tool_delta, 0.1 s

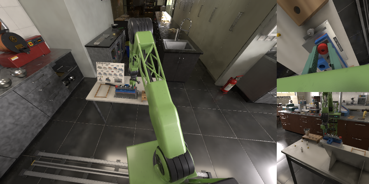R -54 787 829, 0 100 0, -42 0 -91, 28. Base. Camera 938, 0 72 69, 100 0 0

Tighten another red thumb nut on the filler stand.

R498501501499499541488 B500500500
